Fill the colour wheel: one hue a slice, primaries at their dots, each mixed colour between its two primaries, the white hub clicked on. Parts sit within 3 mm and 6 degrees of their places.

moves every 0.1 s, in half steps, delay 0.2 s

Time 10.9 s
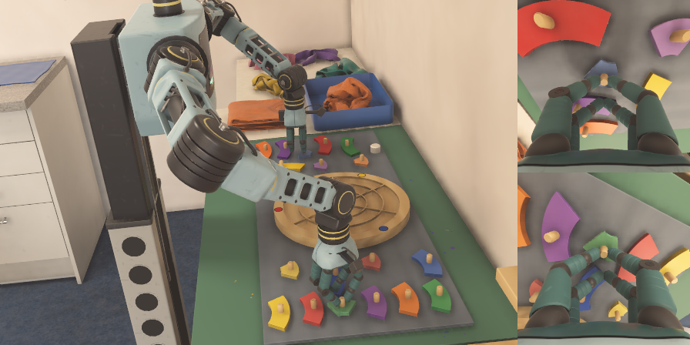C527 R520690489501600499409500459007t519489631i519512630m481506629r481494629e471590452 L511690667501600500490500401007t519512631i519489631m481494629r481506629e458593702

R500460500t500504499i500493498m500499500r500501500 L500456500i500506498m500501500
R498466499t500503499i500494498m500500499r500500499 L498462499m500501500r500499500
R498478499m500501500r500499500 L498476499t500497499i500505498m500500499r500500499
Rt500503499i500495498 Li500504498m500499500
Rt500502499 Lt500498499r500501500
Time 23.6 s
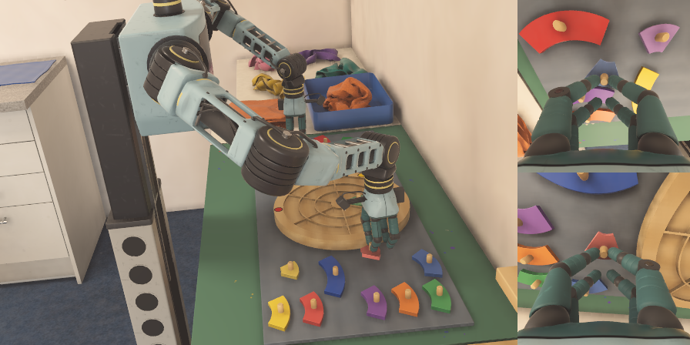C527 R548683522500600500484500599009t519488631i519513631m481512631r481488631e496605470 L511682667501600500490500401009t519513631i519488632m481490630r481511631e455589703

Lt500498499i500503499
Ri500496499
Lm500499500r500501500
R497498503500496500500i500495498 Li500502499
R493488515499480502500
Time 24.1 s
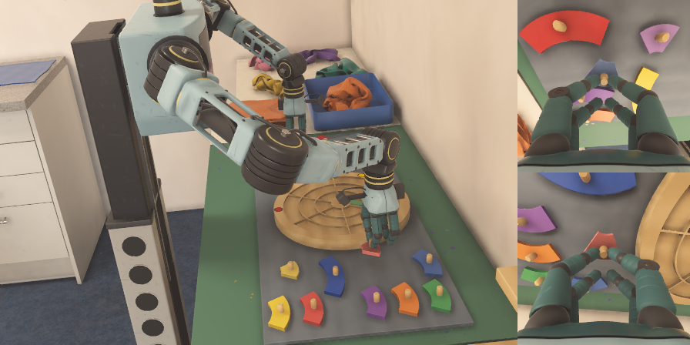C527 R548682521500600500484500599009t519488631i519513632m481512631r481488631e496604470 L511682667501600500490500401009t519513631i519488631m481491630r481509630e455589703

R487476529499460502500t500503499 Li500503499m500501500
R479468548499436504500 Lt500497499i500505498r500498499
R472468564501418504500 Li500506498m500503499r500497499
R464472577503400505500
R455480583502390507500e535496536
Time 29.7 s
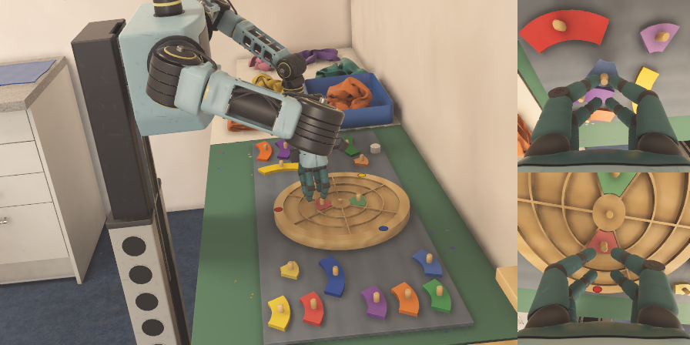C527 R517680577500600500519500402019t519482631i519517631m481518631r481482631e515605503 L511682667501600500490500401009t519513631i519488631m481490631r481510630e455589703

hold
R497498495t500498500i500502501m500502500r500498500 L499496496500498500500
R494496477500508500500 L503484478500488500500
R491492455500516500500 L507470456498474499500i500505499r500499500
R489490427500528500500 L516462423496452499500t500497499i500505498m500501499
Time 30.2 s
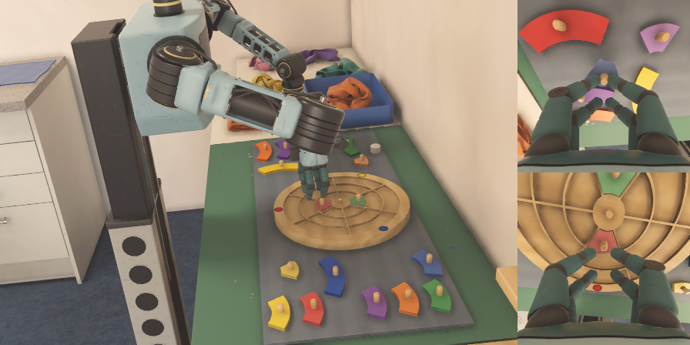C527 R517679577500600500519500402019t519482631i519517631m481518631r481482631e515605503 L511682667501600500490500400009t519513631i519488631m481491631r481510630e455589703

R487490406500536500500i500501500 L522462396496434499500
R485492386500544500500e461478396 L530470369496420499500e575546475
R481494373500550500500 L535480354494410498500
R478496368498552499500 L535488346494404500500r500499500
R475498366497552501500 L534494343492400500500
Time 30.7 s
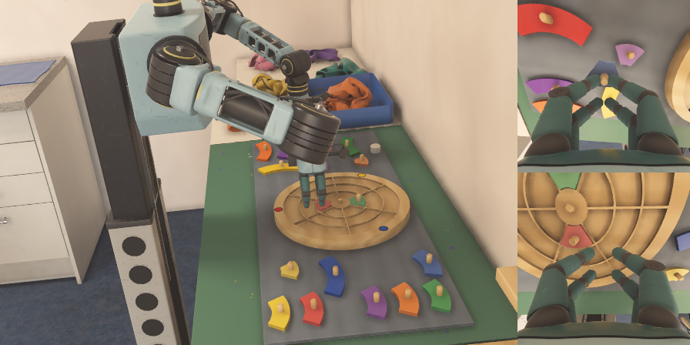C527 R515678563500600500500500400023t519480631i519519631m481520631r481481631e511603489 L515676651502600498523498403008t519513631i519488631m481492630r481509630e462593701

R476498369498552499500 L535494346492398500500m500501500
R476498367500552500500 L537496346491396501500
R479498366500552500500 L541496349491396503500
R480500364499552502500 L544496350491394503500
R481500364497552501500 L546496351489394503500i500504499m500499501
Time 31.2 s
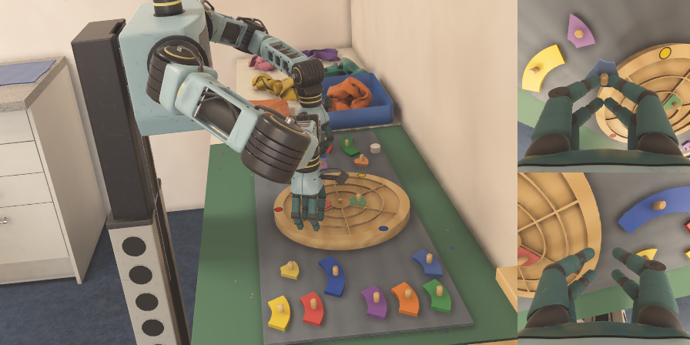C527 R511677536501600500464501407023t519480631i519519631m481520631r481481631e494597466 L523674620504600495580494440008t519513631i519488631m481492630r481508630e482608688

R481502364497552501500 L547496349489392503500t500498500i500503499r500501500
R482506369498552499500 L547496349488390505500e554540366
R483512373498552499500 L548498352487392507500m500499500
R487522387498546499500 L547502364487400507500i500503499m500499500r500501500
R487532406500538500500 L541508381488410505500i500502499
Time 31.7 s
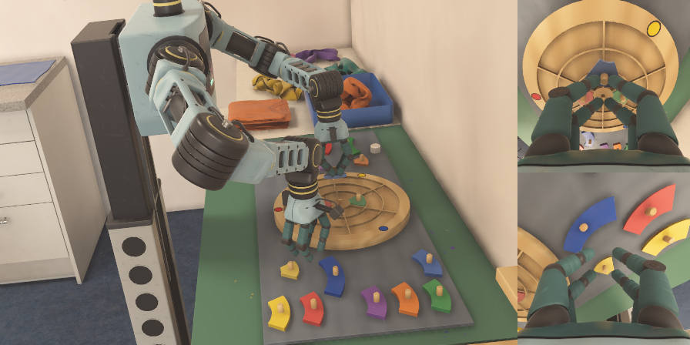C527 R508678509501600500433500426023t519480631i519519631m481520631r481481631e470589451 L533674590505600492599496511009t519513631i519488631m481492631r481509630e496620663

R490536432500526500500 L532514410491430503500m500499500r500501500
R493532456498518499500 L522516436493448502500t500499499m500499500
R494520477498510499500 L511512466
L504506487
L501502498499494497500t500498500i500503499
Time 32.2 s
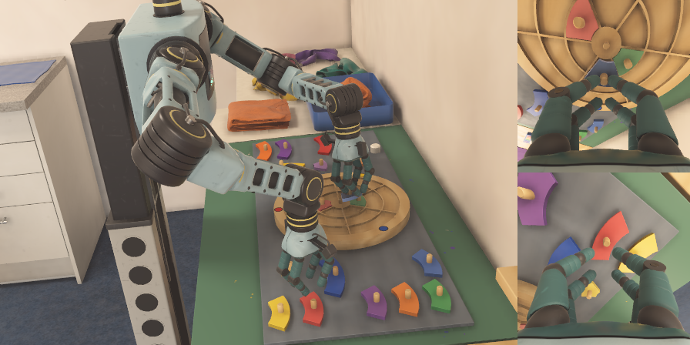C527 R506684490501600500416501445023t519480631i519519631m481520631r481481631e459584449 L541675566506599489576503565009t519513631i519488631m481491631r481510630e501623640

Lt500496499i500506498m500503499r500497499
Lt500495498i500507497m500505498r500496498
Lt500496499i500506498m500504499r500497499
Lt500497499i500505498m500501499r500499500
Lt500498500i500504499m500499501r500501501
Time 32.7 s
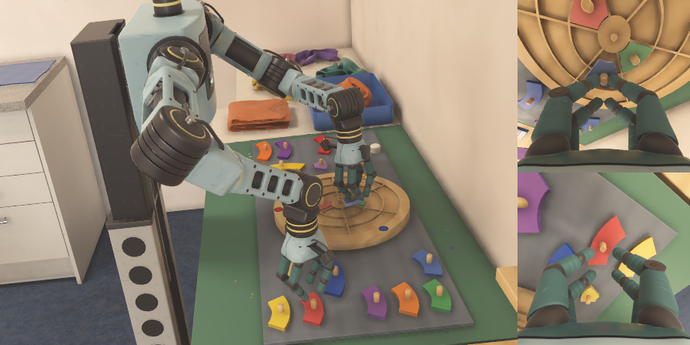C527 R506685489501600500415500447023t519480631i519519631m481520631r481481631e459584449 L542676564507599488572503569008t519513631i519488631m481492630r481508630e500624638

R499498504 L499498504
Lt500498499i500503499m500498500
Lm500498500r500501500
Li500503499
Lt500499499i500502499r500502500
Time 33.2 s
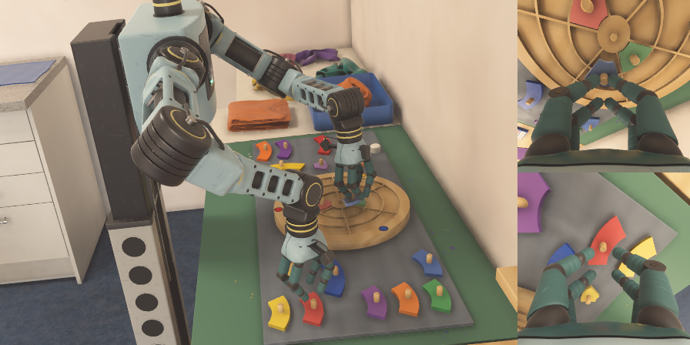C527 R506685489501600500415500447023t519480631i519519631m481520631r481481631e459584449 L542676564507599488572503569009t519513632i519488631m481492630r481509630e500624638

Li500503499r500501500
Lt500497500i500505499m500502500r500499500
R497504503 L497510501498502499500t500495498i500508497m500505498r500495498
R496516505 L499526502498504499500t500494498i500510496m500507498r500493498
R496524505 L499536502498506499500i500508497m500504499r500496499
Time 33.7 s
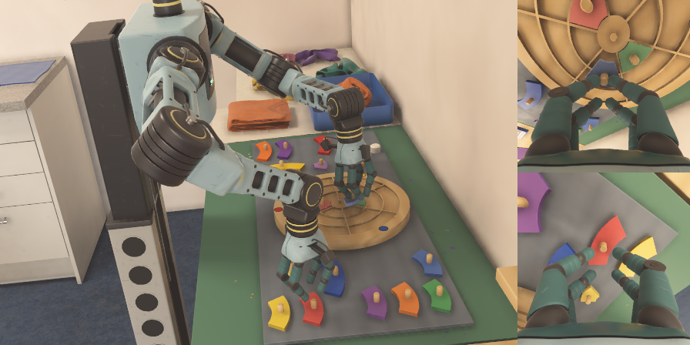C527 R506685489501600500415500447023t519480631i519519631m481520631r481481631e459584449 L542676565507599488572503569009t519513631i519488631m481491630r481510630e500624638

R498528506 L500534500t500496499i500506498m500501500r500499500
R499524504 L499526502t500497499i500505498m500499500r500501500
R497516501 L496518505t500498499i500504498m500499500r500501500
R497508501t500505500i500494500m500494500r500505500 L493510510i500503499m500498501r500501501
L492504512t500498500r500501501
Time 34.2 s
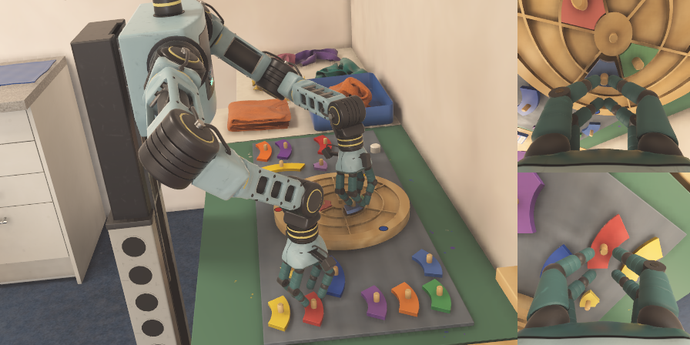C527 R506689490501600500415500447023t519480631i519519631m481520631r481481631e462586449 L543682564507599487574504567008t519513631i519488631m481493630r481508630e499625638

Rt500505500i500494500m500494500r500505500 L493504510505500504500
R499500504t500501499i500498499m500498499r500501499 L497504503514500509500
Rt500506498i500491497m500491497r500509497 L501506498521500513500
R497498501t500503500i500498500m500498500r500503500 L504506495525500514500i500503499r500501500
R497492501t500505499i500491497m500491497r500508497 L504506495521500513500m500499500
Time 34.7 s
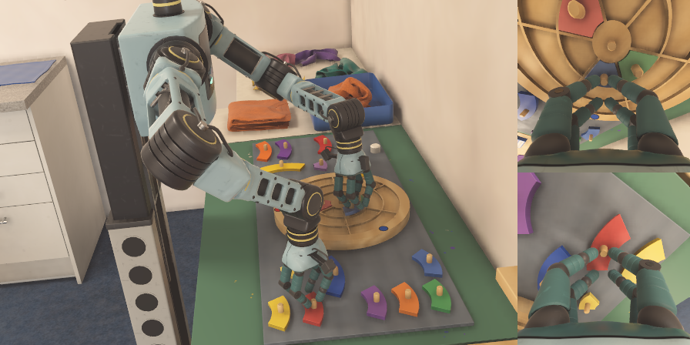C527 R506691490501600500415500447012t519486631i519514631m481514631r481485631e463587450 L542684566505599490574503567009t519513632i519488631m481491631r481509631e499625638

R497484501t500511495i500482491m500485492r500515493 L501506496511500505500t500499499
R497474501t500513493i500478488m500481489r500518490 Lt500499500i500501500
R497462503t500510495i500483491m500489494r500511494 Lt500500501i500500501m500501500r500499500
R499458504t500510497i500484493m500490496r500510496 L497498501t500502500i500498500m500498500r500502500
R499460502t500510497 L497490501t500504500i500496500m500496500r500504500
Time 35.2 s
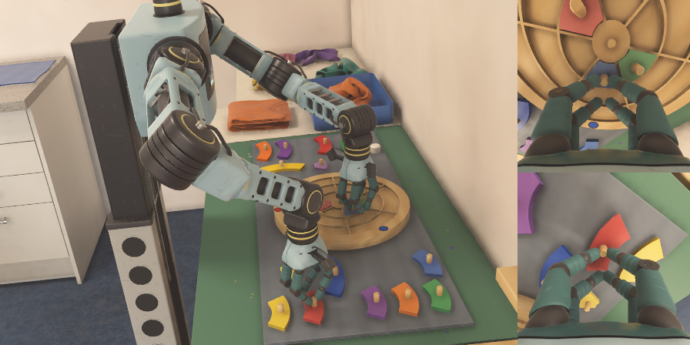C527 R506689490501600500415500447006t519488630i519511630m481505628r481494628e462586449 L542685565498600501574500568009t519513631i519488631m481491631r481510631e501622629

R497470501 L497478501t500506499i500494499m500492500r500507500
R497482501m500491496r500509496 L497462501t500504499i500496499r500506500
Rt500508497i500487495m500493497r500507497 L497460501t500501499
Rt500506498i500489496m500495498r500505498
Rt500505498i500491496m500497498r500503498 L499486502t500499500
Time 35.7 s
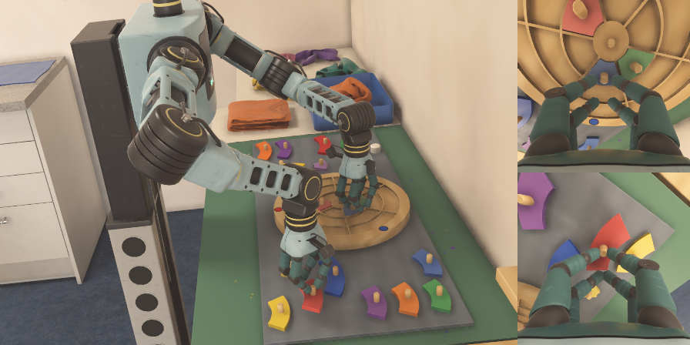C527 R506682490501600500415501447007t519488630i519511631m481505629r481494629e458583449 L542683565499600501574500568020t519518631i519483631m481485631r481515631e502621629

Rt500504498i500492497m500498499r500502499 Lr500501500
Rt500503499i500493498m500499500r500501500
Rm500499500
R498496506500498500500t500504498i500492497m500498499r500502499 L496498505t500502500i500498500m500498500r500502500
R497482518500482500500 L496494520
